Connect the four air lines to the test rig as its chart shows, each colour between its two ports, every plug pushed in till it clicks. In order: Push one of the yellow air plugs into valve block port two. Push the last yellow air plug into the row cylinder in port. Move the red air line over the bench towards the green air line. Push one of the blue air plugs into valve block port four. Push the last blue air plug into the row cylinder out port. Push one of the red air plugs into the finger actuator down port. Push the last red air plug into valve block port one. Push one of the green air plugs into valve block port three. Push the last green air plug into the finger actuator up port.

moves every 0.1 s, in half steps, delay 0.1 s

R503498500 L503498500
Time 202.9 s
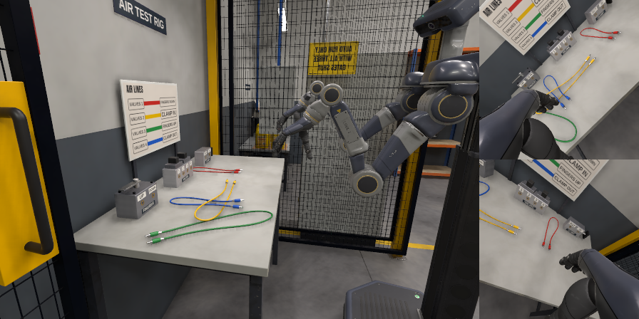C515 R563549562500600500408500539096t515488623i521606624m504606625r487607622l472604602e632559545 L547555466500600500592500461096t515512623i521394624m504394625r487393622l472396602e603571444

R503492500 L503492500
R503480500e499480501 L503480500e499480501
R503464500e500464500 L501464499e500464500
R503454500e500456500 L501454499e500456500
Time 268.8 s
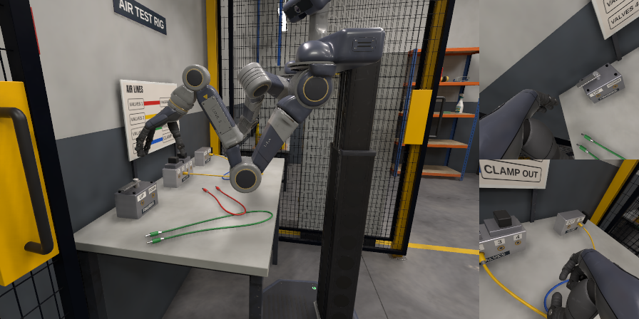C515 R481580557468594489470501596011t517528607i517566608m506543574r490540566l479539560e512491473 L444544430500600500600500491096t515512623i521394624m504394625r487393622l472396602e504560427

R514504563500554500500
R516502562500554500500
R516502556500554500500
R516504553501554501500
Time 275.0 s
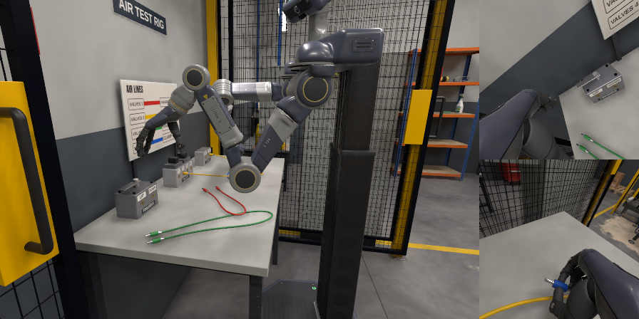C515 R494597619482592535595506531000t518536605i519557607m507544565r491541558l479540553e483502531 L444544430500600500600500491096t515512623i521394624m504394625r487393622l472396602e504560427

R464484487498450504500m500501498r499501499l500501499
R463486480498450504500
R460488471498450504500
R455490460497450506500r500502499l500501499
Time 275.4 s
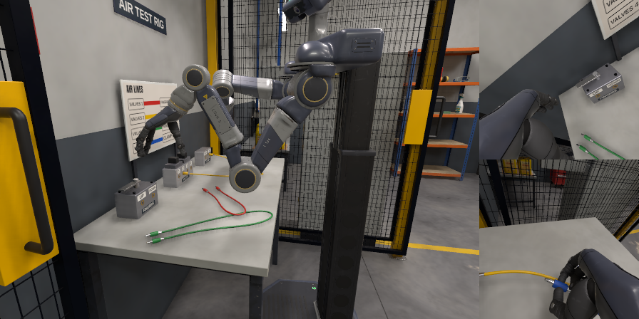C515 R484593615467591524576510565000t518536605i519557607m507545563r490541557l478541551e483493528 L444544430500600500600500491096t515512623i521394624m504394625r487393622l472396602e504560427

R450492448497452506500
R446498430497454506500
R446506411495458507500
R448508399494464505500
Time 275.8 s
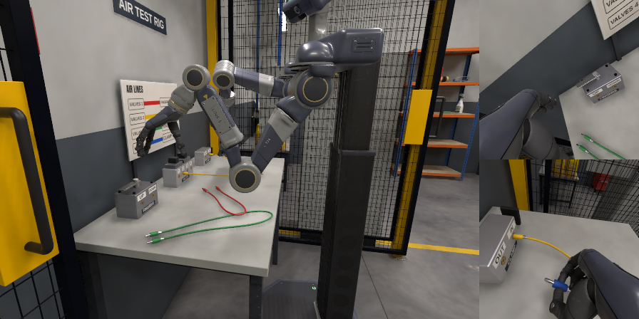C515 R472593601458590508547514587000t518536605i519557607m507545563r490543556l478542551e485484526 L444544431500600500600500491096t515512623i521394624m504394625r487393622l472396602e504560427

R445508393496472504500
R444516394494478505500
R442522401493480504500
R440524420493484504500
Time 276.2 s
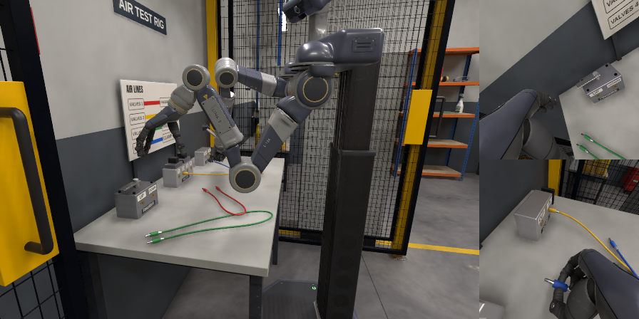C515 R460596577454589496528519594000t518536605i519557607m507545563r490543556l478542551e488483513 L444544430500600500600500491096t515512623i521394624m504394625r487393622l472396602e504560427

R443524438493490504500
R456522459494494503500
R469514475494498503500
R485506489
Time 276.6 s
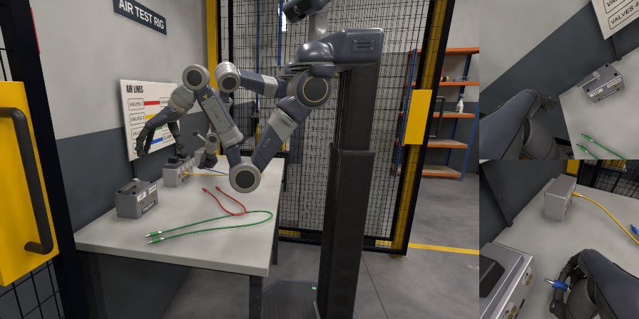C515 R448601565453587488521524595000t518536605i519557607m507545563r490543556l478542551e489487505 L444544430500600500600500491096t515512623i521394624m504394625r487393622l472396602e504560427

hold
hold
hold
hold
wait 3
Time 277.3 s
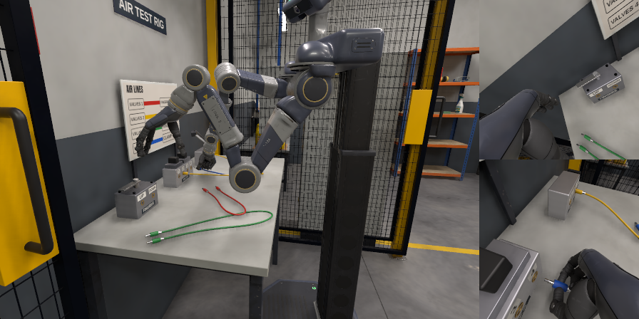C515 R447601564452587488521525595000t518536605i519557607m507545563r490543556l478542551e489488506 L444544430500600500600500491096t515512623i521394624m504394625r487393622l472396602e504560427

hold
hold
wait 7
R494496500
R487496498
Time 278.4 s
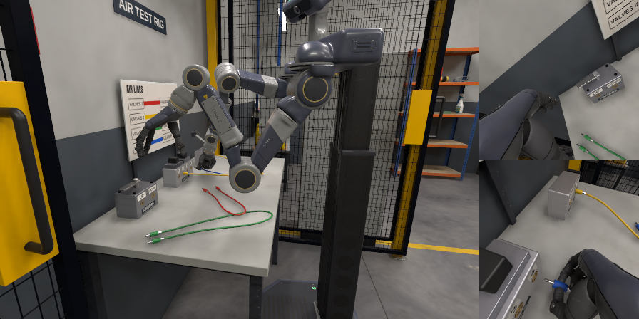C515 R447601564452587488521525595000t518536605i519557608m507545563r490543556l478542551e489488506 L444544430500600500600500491096t515512623i521394624m504394625r487393622l472396602e504560427

R484496501
R486498502
R489498502
R491500502
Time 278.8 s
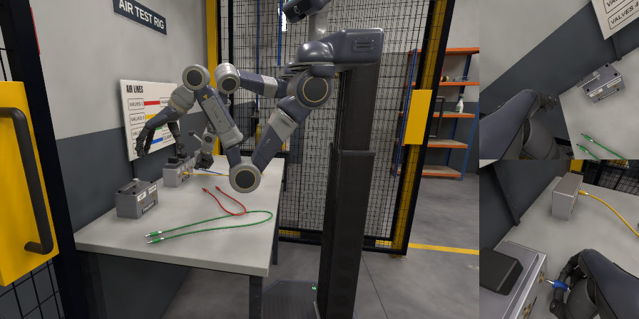C515 R443601564452587488521525595000t518536605i519557608m507545563r490543556l478542551e489489506 L444544430500600500600500491096t515512623i521394624m504394625r487393622l472396602e504560427

R496500504500500497500
R494498503
R496494501498498491500
R496492501496498484500
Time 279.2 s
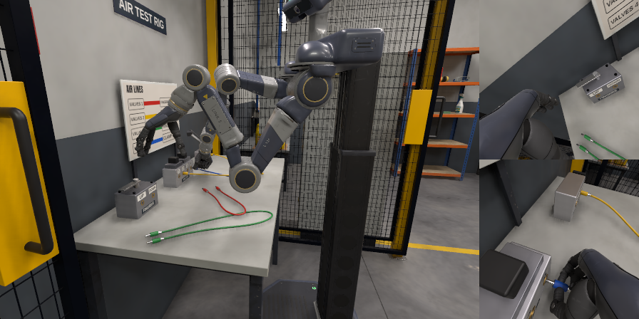C515 R442601565454588488521524595000t517537605i518557608m507545563r490543556l478542551e488489506 L444544430500600500600500491096t515512623i521394624m504394625r487393622l472396602e504560427

R496494501498498483500e497500508
R494494500498500486500
R493494498498500491500e499506501
R492496500
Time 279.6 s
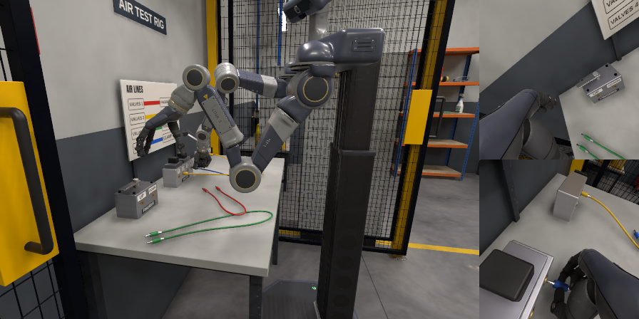C515 R443601565465592486524524594000t517537604i518557608m507545563r490543556l478542551e488488508 L444544430500600500600500491096t515512623i521394624m504394625r487393622l472396602e504560427

hold
hold
R504498499501498507500
R516500496502498514500
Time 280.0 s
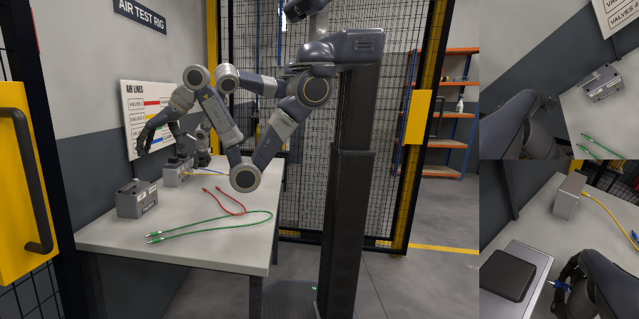C515 R443600565466593485524524594000t516537604i518557608m507545563r490543556l478542551e488488508 L444544430500600500600500491096t515512623i521394624m504394625r487393622l472396602e504560427

R519502497502500520500
R513504499502500520500
R506502500502500514500
hold
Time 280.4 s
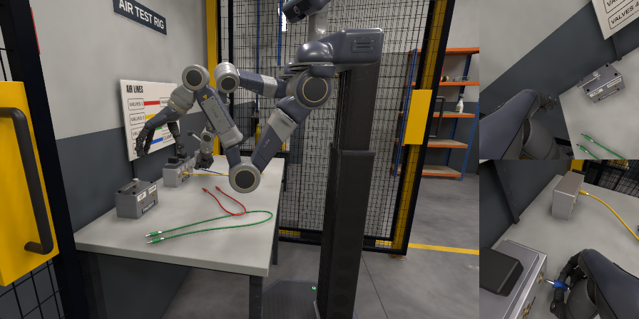C515 R444601564454588486520525595000t517537605i519557608m507545563r490543556l478542551e488488506 L444544430500600500600500491096t515512623i521394624m504394625r487393622l472396602e504560427

R503498500t504520488i505478483
hold
R501500501
R499504501
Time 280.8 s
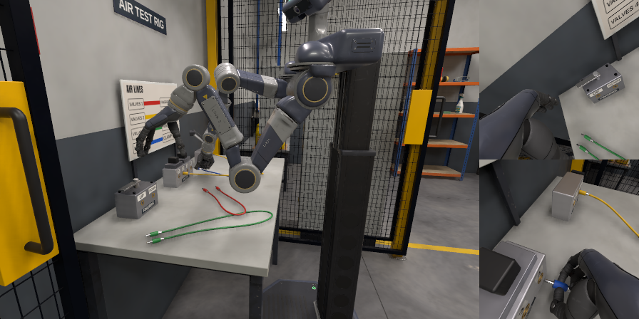C515 R444601564452587487520525595000t517536605i519557608m507545563r490543556l478542551e489488506 L444544430500600500600500491096t515512623i521394624m504394625r487393622l472396602e504561427

R496506504
R491504505
R493500504
R494498503499500496500
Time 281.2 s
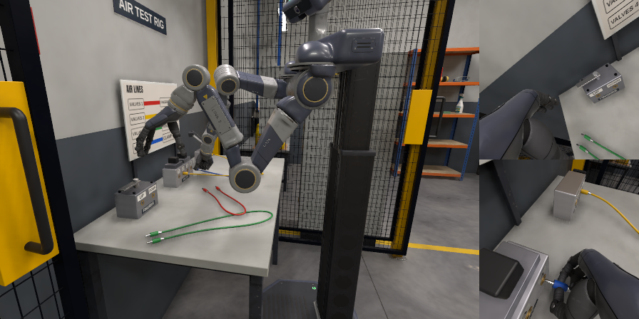C515 R443602565452587487520525595000t517536605i519557608m507545563r490543556l478542551e488490507 L444544430500600500600500491096t515512623i521394624m504394625r487393622l472396602e504561427

R496496501499502493500
R497492500497506481500
R499490499494508473500e500502500
R500486500494508470500e499512499
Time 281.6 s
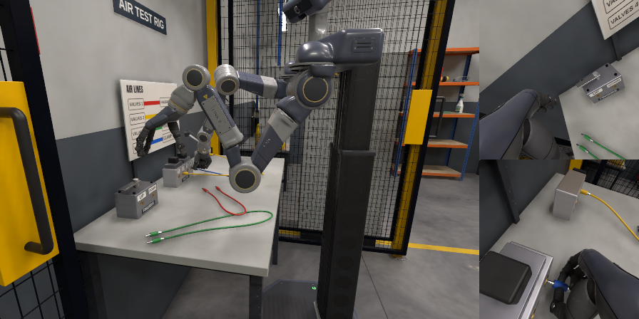C515 R442601565461591486525525594000t517536605i519557608m507545563r490543556l478542551e488490507 L444544430500600500600500491096t515512623i521394624m504394625r487393622l472396602e504561427

R500488500494506473500e499516499
R499490499495504483500e499516499
Re500516494
hold
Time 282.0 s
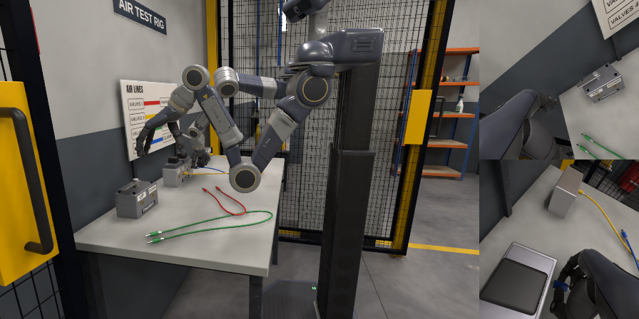C515 R442600565476596484533523591000t517536605i519557608m507545563r490543556l478542551e488492506 L444544430500600500600500491096t515512623i521394624m504394625r487393622l472396602e504560427

hold
hold
R497498500
R494498500
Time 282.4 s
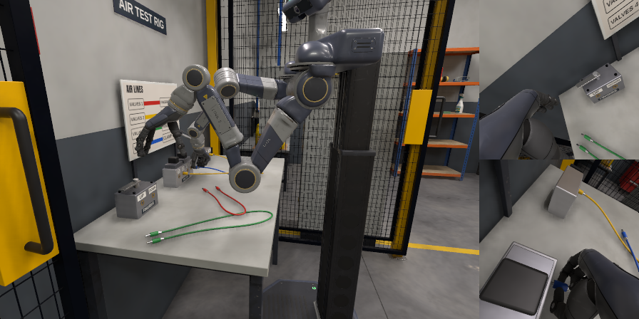C515 R442600565476596484533524591000t517536605i519557608m507545563r490543556l478542551e488493506 L444544430500600500600500491096t515512623i521394624m504394625r487393622l472396602e504560427

R493496501e502514493
R493496501
hold
hold
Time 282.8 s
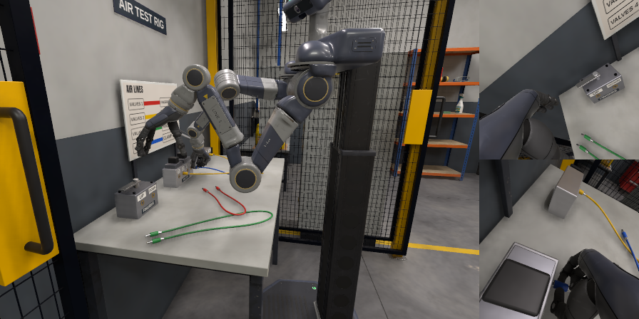C515 R442600565476596484533524591000t517536605i519557608m507545563r490543556l478542551e488495505 L444544430500600500600500491096t515512623i521394624m504394625r487393622l472396602e504560427

R503498497501498507500
R514500495505496514500e511500474
R520502495506492521500e514498468
R521504497507492529500
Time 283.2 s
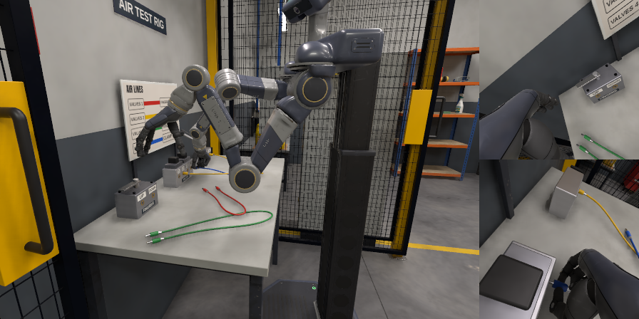C515 R443601564469594485529524593000t518536605i519557608m507545563r490543556l478542551e489494502 L443545431500600500600500491096t515512623i521394624m504394625r487393622l472396602e504561427

R516504499507494529500
R510506502505494523500
hold
hold
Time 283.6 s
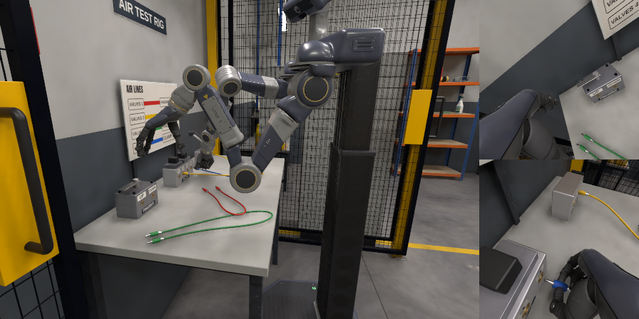C515 R444601564453587487520525595000t518536605i519557608m507545563r490543556l478542551e490491502 L444544430500600500600500491096t515512623i521394624m504394625r487393622l472396602e504560427

hold
hold
hold
hold
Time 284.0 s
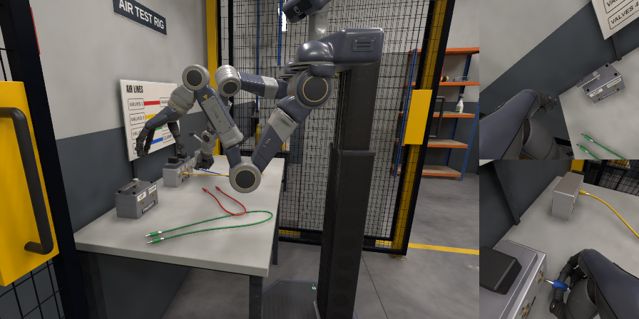C515 R444601564453587487520525595000t518536605i519557608m507545563r490543556l478542551e490491503 L444544430500600500600500491096t515512623i521394624m504394625r487393622l472396602e504560427

R504498502
R504498502501500501500
hold
R503500500
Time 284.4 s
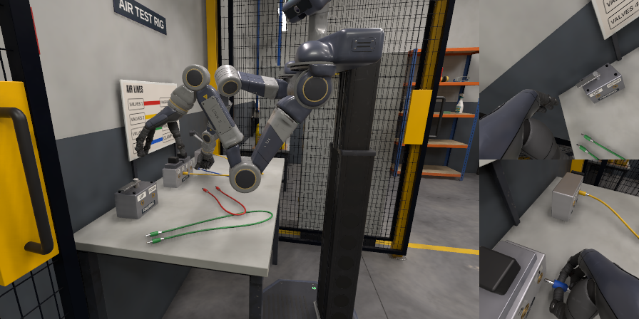C515 R445601564453587488520524595000t518536605i519557608m507545563r490543556l478542551e490491502 L444544430500600500600500491096t515512623i521394624m504394625r487393622l472396602e504560427

hold
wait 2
R497502503
R493506504
R491504502
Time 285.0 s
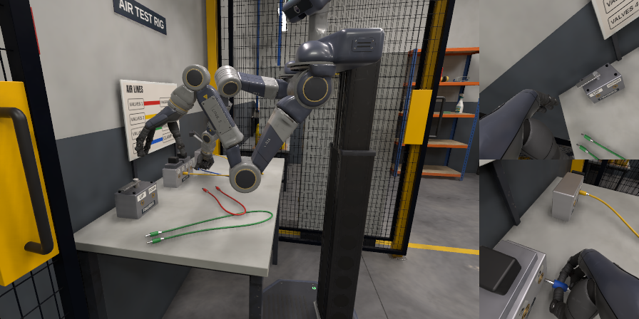C515 R444602564453587488520524595000t518536605i519557608m507545563r490543556l478542551e490491502 L444544430500600500600500491096t515512623i521394624m504394625r487393622l472396602e504560427

R491498502
R493494501499500496500
R496494501498502491500
R499494501496504484500
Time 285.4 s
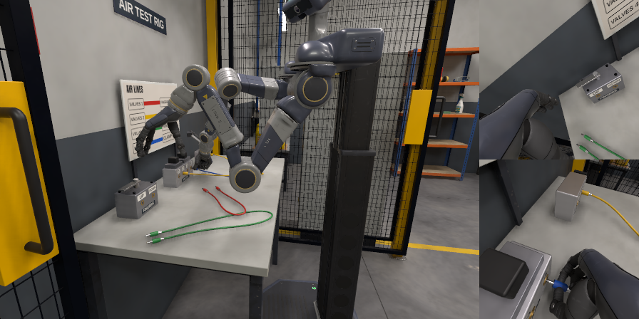C515 R442602565455588487521524595000t518536605i519557608m507545563r490543556l478542551e490493502 L444544430500600500600500491096t515512623i521394624m504394625r487393622l472396602e504560427

R500492500495504477500
R499490499494504473500
R499488499494504473500
R499488499494502476500
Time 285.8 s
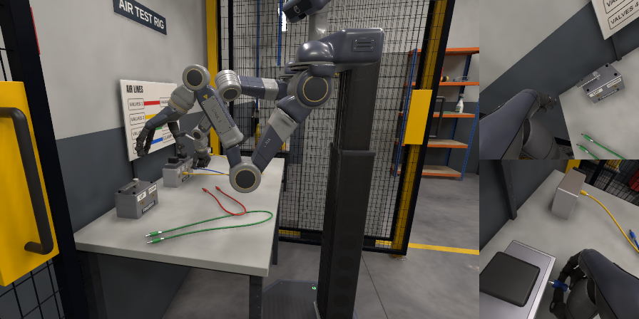C515 R442601565470594485528524593000t518536605i519557608m507545563r490543556l478542551e490495501 L444544430500600500600500491096t515512623i521394624m504394625r487393622l472396602e504560427

R499488499495502480500
R497492500498502489500
R496496501
hold
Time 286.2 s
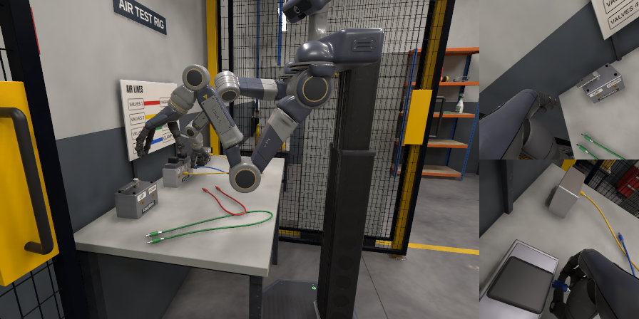C515 R442599564482597483533522592000t518536605i519557608m507545563r490543556l478542551e489497504 L444544430500600500600500491096t515512623i521394624m504394625r487393622l472396602e504560427

hold
hold
R494496500
R493496501
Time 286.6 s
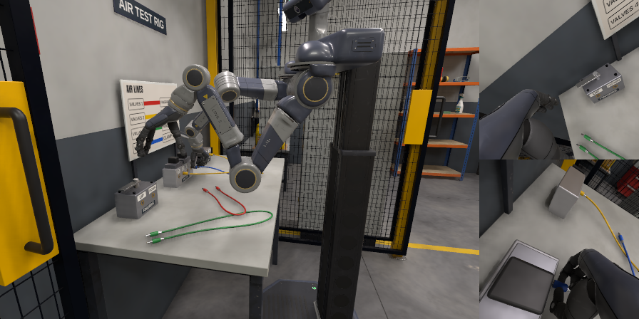C515 R442599564482597483533522592000t518536605i519557608m507545563r490543556l478542551e488497504 L444544430500600500600500491096t515512623i521394624m504394625r487393622l472396602e504560427

R490498501
R489498502t505520488
R489496502
hold
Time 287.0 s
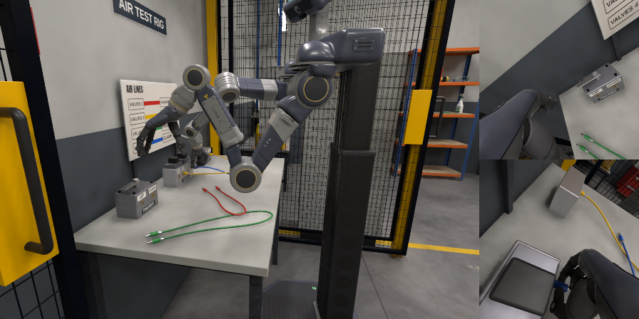C515 R442600565482597483533522592000t517536605i519557608m507545563r490543556l478542551e488497504 L444544430500600500600500491096t515512623i521394624m504394625r487393622l472396602e504560427

hold
R500496500501498507500
R507498499504496513500
R511500498505496520500
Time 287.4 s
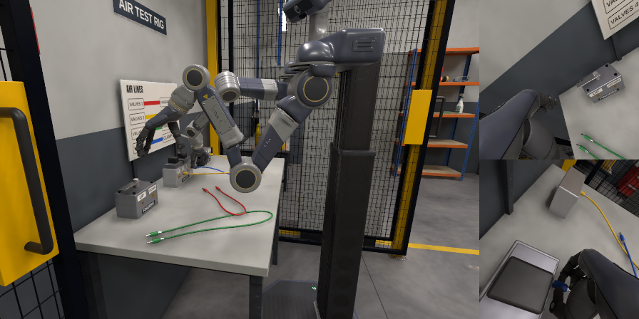C515 R442600564479596483532523592000t518536605i519557608m507545563r490543556l478542551e489497504 L444544430500600500600500491096t515512623i521394624m504394625r487393622l472396602e504560427

R516502496505496526500
R516502499504496528500
R511500500506496530500
R507502502506496524500
